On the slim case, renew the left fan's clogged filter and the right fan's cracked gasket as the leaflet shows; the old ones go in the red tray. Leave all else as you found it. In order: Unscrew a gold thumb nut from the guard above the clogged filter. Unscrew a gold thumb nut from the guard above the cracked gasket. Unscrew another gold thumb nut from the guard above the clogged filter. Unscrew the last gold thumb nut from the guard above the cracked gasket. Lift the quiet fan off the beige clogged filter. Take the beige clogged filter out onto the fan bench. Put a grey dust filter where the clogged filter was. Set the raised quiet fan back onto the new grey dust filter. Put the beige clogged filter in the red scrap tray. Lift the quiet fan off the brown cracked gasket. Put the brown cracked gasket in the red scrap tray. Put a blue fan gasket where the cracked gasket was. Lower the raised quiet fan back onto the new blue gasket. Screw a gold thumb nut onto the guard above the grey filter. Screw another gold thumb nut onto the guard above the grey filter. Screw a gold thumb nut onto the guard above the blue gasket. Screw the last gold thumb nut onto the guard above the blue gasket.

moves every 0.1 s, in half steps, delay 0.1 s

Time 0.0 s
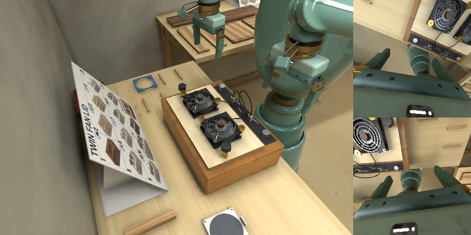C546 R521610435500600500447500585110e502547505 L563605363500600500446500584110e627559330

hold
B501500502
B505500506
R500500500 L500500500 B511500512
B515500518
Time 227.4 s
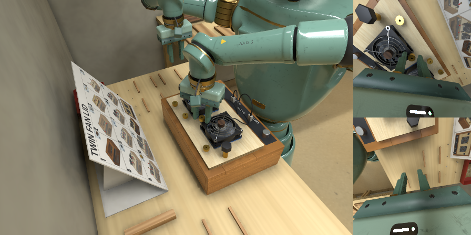C546 R494620439500600500408500460029e471586504 L512629371501600500404501529027e578557346

L501498502500478500500
hold
hold
L500498500500500503472
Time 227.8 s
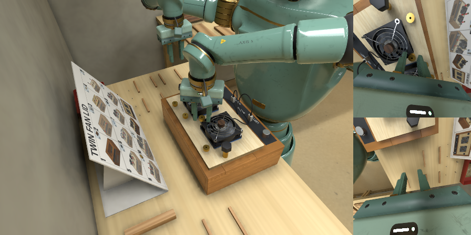C546 R494620439500600500408500460029e471586504 L512629371501600500402501520027e578557346

hold
L501500502500500500500
hold
L500500503500508500500
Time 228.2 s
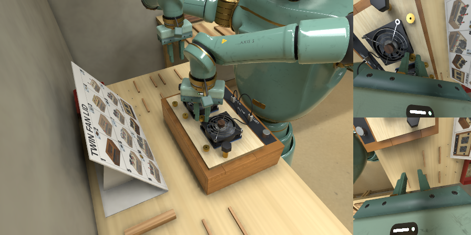C546 R494620439500600500408500460029e471586504 L512629371500600500402500519016e578557346

L501498502500548500500
L501498502500590500500
L501498502500608500500
L500498503500610500500
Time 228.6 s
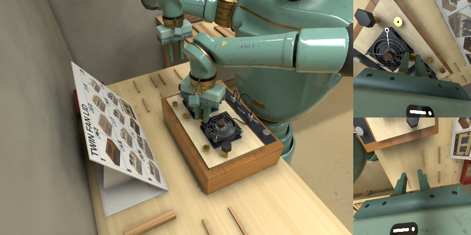C546 R494620439500600500408500460029e471586504 L512629371500600499427500569016e578563342

L501498502500610500500
L501496502502612499500
L501496502502612499500
L500496503500610500500
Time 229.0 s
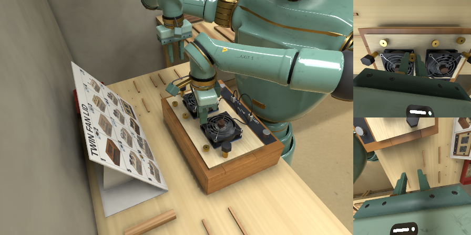C546 R494620439500600500408500460029e471586504 L512629371500600500504500600016e577573338

L500498503500610500500
L501498504500612500500
L500498503500610500500
L500498503500610500500
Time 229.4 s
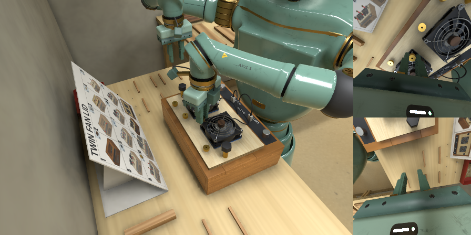C546 R494620439500600500408500460029e471586504 L512629371500600499577500564016e575582336

L500498503500610500500
L500498503500610500500e489548502
L501498502500612500500
L501498502500612500500
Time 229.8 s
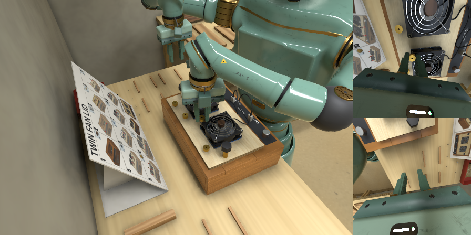C546 R494620439500600500408500460029e471586504 L512629371500600499599500485016e573591336

L501498502500610500500
L501498502502610499500e498522504
L501498502502612499500e501506502
L501498502500612500500e498502501
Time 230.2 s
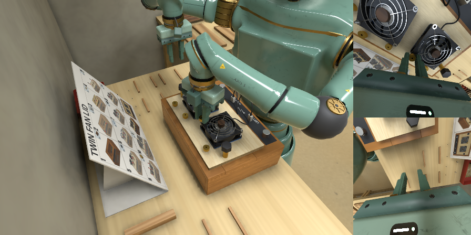C546 R494620439500600500408500461029e471586504 L512629371500600500554500416016e572596337

L501498502500610500500e502498499
L501498502500610500500e500498500
L501498502500612500500e498502501
L501498502500610500500e500500500
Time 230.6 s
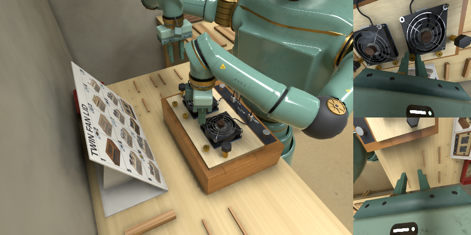C546 R494620439500600500408500460029e471586504 L512629371500600500473500404016e572597337

L501498502500610500500e498502501
L500498500500602500500
L500498500500564500500
L500498500500522500500
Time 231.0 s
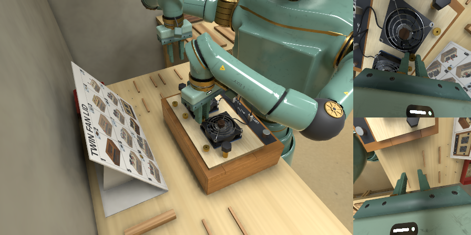C546 R494620439500600500408500460029e471586504 L512629371500600500418500443016e572599338

hold
L500498500500500500500
L500498500500500500515
L500498500500500500511
hold
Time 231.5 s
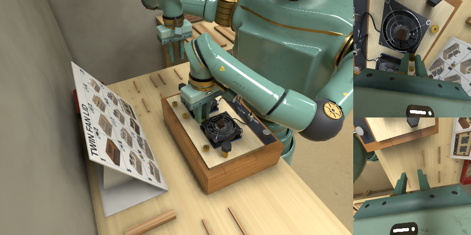C546 R494620439500600500408500460029e471586504 L512629371500600500417500445032e572599338

hold
L501498502500492500500
L501498502500452500500
L501500502500410500500
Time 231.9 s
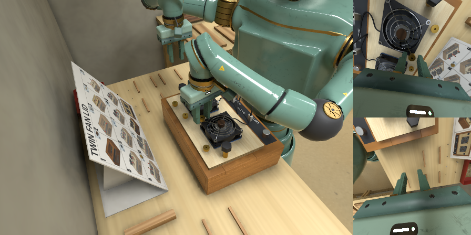C546 R494620439500600500408500460029e471586504 L512629371500600500421500439027e572597338

L501498502500394500500
L503498500500390500500
L502498499500388500500
L500500500500388500500
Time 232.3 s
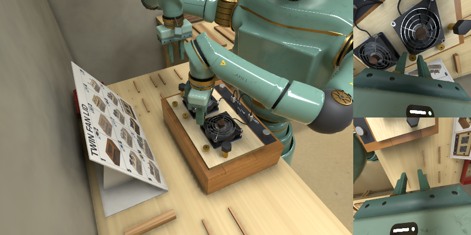C546 R494620439500600500408500460029e471586504 L512629371500600500490500401027e574588336

L501498502500390500500
L501498502500390500500
L500498500500390500500
L502498499500390500500
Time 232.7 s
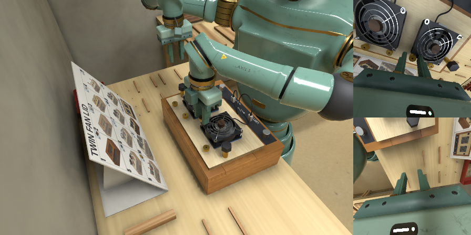C546 R494620439500600500408500460029e471586504 L512629371500600500568500427027e576578337

L501498502498390501500
L501498502498392501500
L501498502500390500500
L501498502501390502500
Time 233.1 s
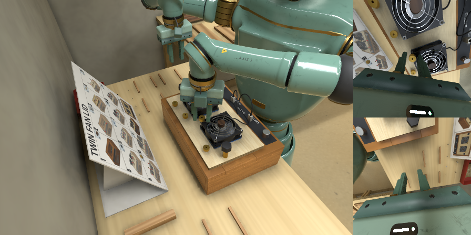C546 R494620439500600500408500460029e471586504 L512629371500600499600500502027e577569340

L500498500501390502500
L500498500500390500500
L501498502500388500500
L501498502500390500500
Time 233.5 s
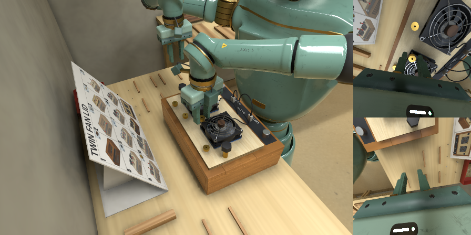C546 R494620439500600500408500460029e471586504 L512629371500600499565501576027e578560344

L503498500500390500500e503476516
L503498500500390500500e501490507
L503500500500390500500e502500499
L501498502501392502500e500502497
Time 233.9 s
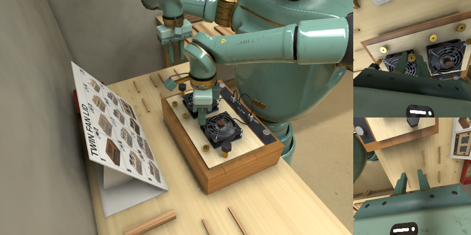C546 R494620439500600500408500460029e471586504 L512629371500600499486501599027e578557346

L501498502501388502500e500500500
L500500500500390500500e500502500
L500500500500390500500e499504498
L500498500500398500500e499506496
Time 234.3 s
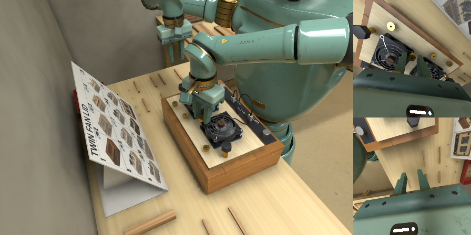C546 R494620439500600500408500460029e471586504 L512629371500600499417500555027e578557346

L500498500500436500500
hold
hold
L503500500500500500500
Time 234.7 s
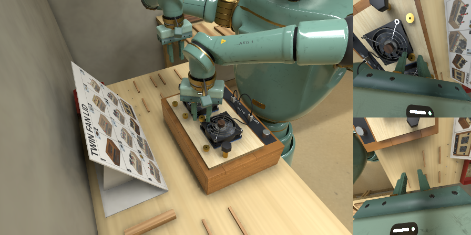C546 R494620439500600500408500460029e471586504 L512629371500600500402500520027e578558346

hold
hold
L500498500500500500472
hold
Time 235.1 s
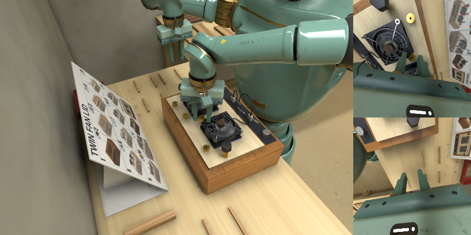C546 R494620439500600500408500460029e471586504 L512629371500600500402500519022e578558346

hold
hold
L498500501501508502500
L498500501500544500500
